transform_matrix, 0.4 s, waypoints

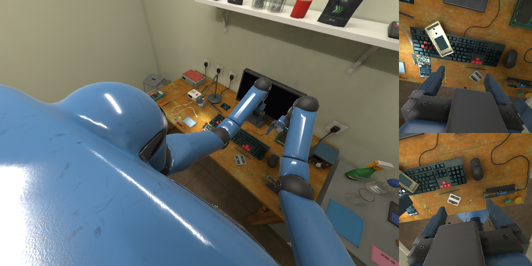R 638 36 275, 0 0 -100, 0 -100 0, 94. L 677 224 256, 7 0 -100, 0 -100 0, 94. Camera 83 51 851, 41 41 -81, 71 -70 0
right matrix: 1.000 0.000 -0.002 0.638 0.000 -1.000 0.000 0.036 -0.002 0.000 -1.000 0.275; gripper: 0.094
left matrix: 0.997 -0.001 0.073 0.677 0.000 -1.000 -0.003 0.224 0.073 0.003 -0.997 0.256; gripper: 0.094

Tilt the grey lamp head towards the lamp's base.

right matrix: 1.000 0.000 0.000 0.637 0.000 -1.000 0.000 0.037 0.000 0.000 -1.000 0.275
left matrix: 0.887 0.025 0.461 0.587 0.031 -1.000 -0.006 0.347 0.461 0.019 -0.887 0.256
